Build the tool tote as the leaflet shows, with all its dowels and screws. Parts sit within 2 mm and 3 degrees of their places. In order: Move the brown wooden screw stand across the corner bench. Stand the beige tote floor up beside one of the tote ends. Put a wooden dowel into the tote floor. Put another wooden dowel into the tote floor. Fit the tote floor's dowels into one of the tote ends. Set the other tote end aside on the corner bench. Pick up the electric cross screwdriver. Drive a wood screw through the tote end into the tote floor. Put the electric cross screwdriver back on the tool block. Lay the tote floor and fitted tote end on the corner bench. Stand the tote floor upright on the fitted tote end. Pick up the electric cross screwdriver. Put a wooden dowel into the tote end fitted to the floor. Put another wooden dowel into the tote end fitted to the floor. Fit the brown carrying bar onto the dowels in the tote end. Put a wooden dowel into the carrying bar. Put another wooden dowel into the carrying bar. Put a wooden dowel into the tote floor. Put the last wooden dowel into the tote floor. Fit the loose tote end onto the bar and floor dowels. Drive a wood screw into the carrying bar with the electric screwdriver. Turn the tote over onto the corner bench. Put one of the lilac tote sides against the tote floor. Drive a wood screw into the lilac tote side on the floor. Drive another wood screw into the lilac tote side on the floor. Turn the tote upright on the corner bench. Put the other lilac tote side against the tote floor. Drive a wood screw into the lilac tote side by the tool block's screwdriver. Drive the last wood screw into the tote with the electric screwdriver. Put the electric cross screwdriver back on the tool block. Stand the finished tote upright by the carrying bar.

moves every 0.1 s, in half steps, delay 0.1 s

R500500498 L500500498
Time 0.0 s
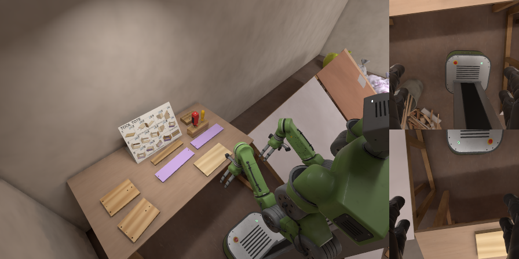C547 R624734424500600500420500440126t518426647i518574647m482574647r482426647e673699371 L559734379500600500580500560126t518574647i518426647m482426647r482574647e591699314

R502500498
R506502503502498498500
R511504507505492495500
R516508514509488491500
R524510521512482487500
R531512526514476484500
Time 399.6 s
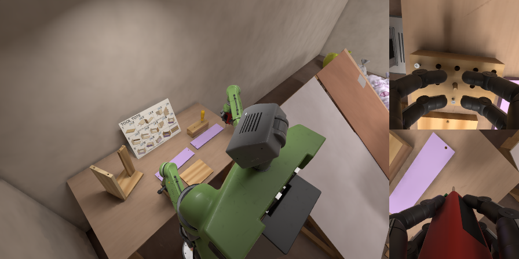C547 R563729494502600503600498494021t519482645i518519646m482516645r482484645e569683416 L469768370500600500424500565017t518516630i518484630m482484631r482517631e503718302

Ri509451466m507452460r508548462
Ri509451466m507452460r508548462
Ri509451466m507452460r508548461
Ri509451466m507452460r508548461 L498500498
Ri509451466m507452460r508548461
Ri509451466m507452460r508548462
Ri509451466m507452460r508548462
Ri509451466m507452460r508548461
Ri509451466m507452460r508548461 L500502498
Ri509451466m507452460r508548461 L500508498
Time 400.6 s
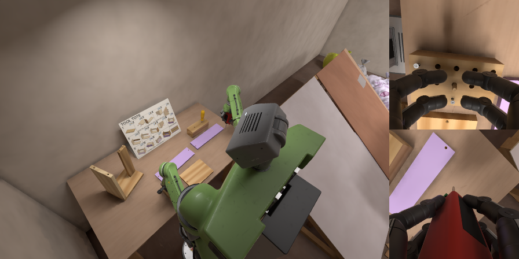C547 R563729494502600503600498494021t519482645i518519646m482516645r482484645e569683416 L468768371500600500424500565017t518516630i518484630m482484631r482517631e503718302

Ri509451466m507452460r508548462 L500516498
Ri509451466m507452460r508548462 L498522496
Ri509451466m507452460r508548461 L498524498
Ri509451466m507452460r508548461 L500524498
Ri509451466m507452460r508548461 L500520496
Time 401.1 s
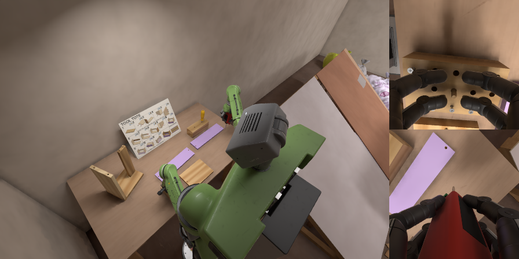C547 R563729494502600503600498494021t519482645i518519646m482516645r482484645e569683416 L468773371500600500424500565017t518516630i518484630m482484631r482517631e503720302

Ri509451466m507452460r508548462 L500514496
Ri509451466m507452460r508548462 L500506498
Ri509451466m507452460r508548461 L500502498
Ri509451466m507452460r508548461
Ri509451466m507452460r508548461
Ri509451466m507452460r508548462 Lt500499500m500501500
Ri509451466m507452460r508548462 Lt500494500i500505500m500505500r500495500
Ri509451466m507452460r508548461
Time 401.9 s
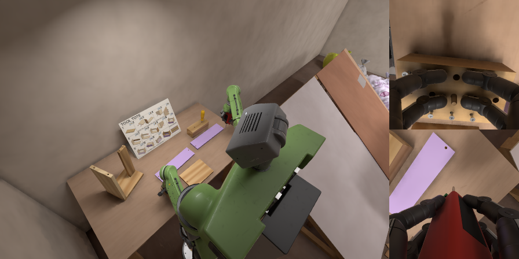C547 R563729494502600503600498494021t519482645i518519646m482516645r482484645e569683416 L468776371500600500424500565016t518516630i518484630m482484631r482516631e504721302

Ri509451466m507452460r508548461 Lm500505500r500495500
Ri509451466m507452460r508548461 Lt501497500i500505500m500505500r500495500
Ri509451466m507452460r508548462 Lt501497500i500505500m500505500r500495500
Ri509451466m507452460r508548462 Lt500497500i500505500m500501499r500499500
Ri509451466m507452460r508548461 Lt500497500i500505500m500500499r500500499
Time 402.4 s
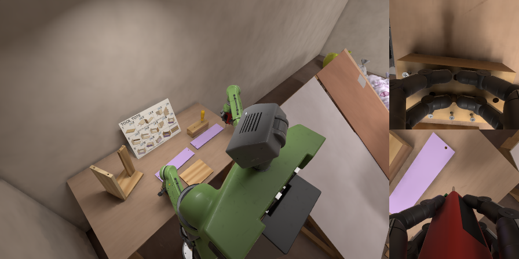C547 R563729494502600503600498494021t519482645i518519646m482516645r482484645e569683416 L468776371500600500424500565003t519509630i518491631m482490631r482511631e504721302

Ri509451466m507452460r508548461 Lt500496500i500504500
Ri509451466m507452460r508548461 Lt500501500i500501500m500503499r500497499
Ri509451466m507452460r508548462 Lt500499498i500504497m500506497r500494497
Ri509451466m507452460r508548462 Lm500507497r500493497
Ri509451466m507452460r508548461 Lt500498498i500504497
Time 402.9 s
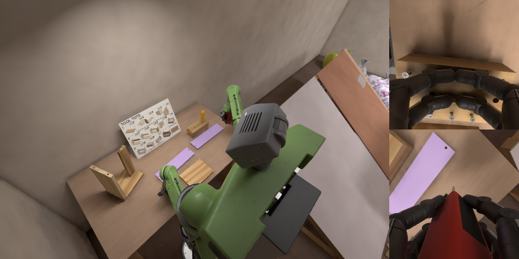C547 R563729494502600503600498494021t519482645i518519646m482516645r482484645e569683416 L468776371500600500424500565000t519508631i518494631m482490631r482511631e504721302

Ri509451466m507452460r508548461
Ri509451466m507452460r508548461 Lt500498499
Ri509451466m507452460r508548462
Ri509451466m507452460r508548462
Ri509451466m507452460r508548461
Ri509451466m507452460r508548461
Ri509451466m507452460r508548461
Ri509451466m507452460r508548462 L500496496
Ri509451466m507452460r508548462 L500494496
Ri509451466m507452460r508548461 L500486498
Ri509451466m507452460r508548461 L498478498
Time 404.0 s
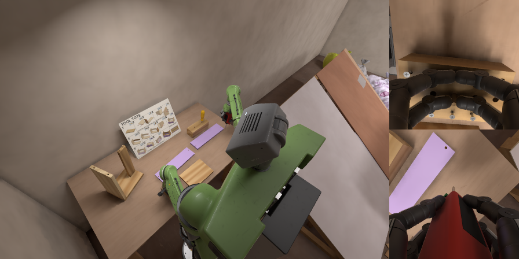C547 R563729494502600503600498494021t519482645i518519646m482516645r482484645e569683416 L468775371500600500424500565000t519507630i518495630m482491631r482510630e504721302

Ri509451466m507452460r508548461 L496468498
Ri509451466m507452460r508548462 L490462497500498500500
Ri509451466m507452460r508548462 L474458495500492500500
Ri509451466m507452460r508548461 L455456493500486500500
Ri509451466m507452460r508548461 L435458488498480500500
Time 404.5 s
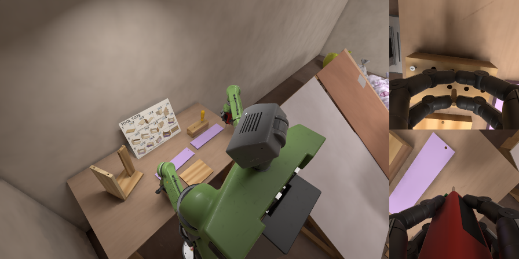C547 R563729494502600503600498494021t519482645i518519646m482516645r482484645e569683416 L465766370500600501422499562000t519507630i518495630m482491631r482510630e503718303

Ri509451466m507452460r508548461 L421464487498476500500
Ri509451466m507452460r508548462 L419470486500476500500
Ri509451466m507452460r508548462 L425472487500478500500
Ri509451466m507452460r508548461 L439476489500482502500
Ri509451466m507452460r508548461 L459482491500488502500
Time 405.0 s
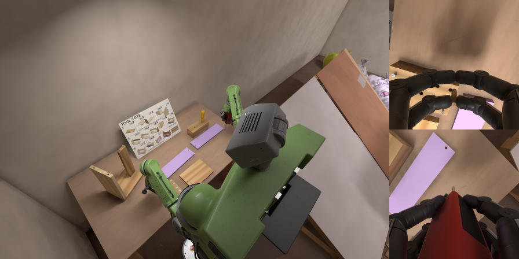C547 R563729494502600503600498494021t519482645i518519646m482516645r482484645e569683416 L445758368501600500411501546000t519507630i518495630m482491631r482510630e496713310

Ri509451466m507452460r508548461 L479490493500494502500
Ri509451466m507452460r508548462 L493496495
Ri509451466m507452460r508548462
Ri509451466m507452460r508548461
Ri509451466m507452460r508548461
R498490496i509451466m507452460r508548461 L498494498
